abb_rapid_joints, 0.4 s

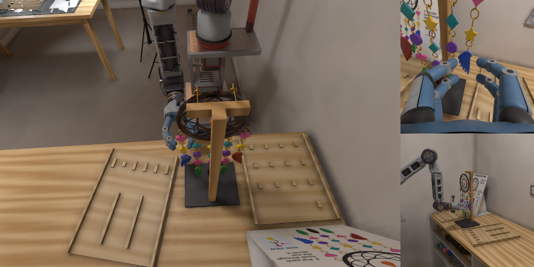R joints 28 50 130 -34 -78 79, 814 -158 1006, 97 10 -21, 14 -97 19, 34, tips 19 -25 146, 18 25 146, -18 26 146, -18 -25 147. Torso joints 513. Base. Camera 1146 -105 1551, -56 1 -83, 6 100 -2
MoveAbsJ [27.8,50.1,129.8,-33.5,-77.9,78.6], vmax, fine, tool0;
g_MoveTo 33.7;
Set_thumb [18.8,-24.9,146.4];
Set_index [18.4,24.7,146.0];
Set_middle [-18.4,25.5,146.5];
Set_ring [-18.4,-25.4,146.6];
Set_torso [512.9];
Set_base [0.0,0.0,0.0];

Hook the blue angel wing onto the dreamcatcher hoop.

MoveAbsJ [28.8,50.0,130.6,-35.3,-79.2,79.6], vmax, fine, tool0;
g_MoveTo 38.5;
Set_thumb [18.8,-26.9,146.4];
Set_index [18.4,27.8,146.0];
Set_middle [-18.4,27.7,146.5];
Set_ring [-18.4,-27.4,146.5];
Set_base [-0.1,0.0,0.0];
